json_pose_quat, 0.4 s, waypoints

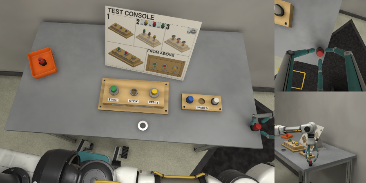R 376 -816 53, 0 0 -100, -16 -99 0, 44, tips 0 -29 200, 25 14 200, -24 14 200. Base. Camera 116 -313 871, 37 7 -93, 17 -98 0
{"arm": {"position": [0.376, -0.816, 0.053], "rotation": [0.000, -0.997, 0.080, 0.002], "gripper": 0.044, "thumb": [0.000, -0.029, 0.200], "index": [0.025, 0.014, 0.200], "middle": [-0.024, 0.014, 0.200]}, "base": [0.000, 0.000, 0.000]}

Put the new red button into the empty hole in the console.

{"arm": {"position": [0.373, -0.814, 0.041], "rotation": [0.001, -0.997, 0.080, 0.001], "thumb": [0.000, -0.029, 0.199], "middle": [-0.024, 0.014, 0.199]}}
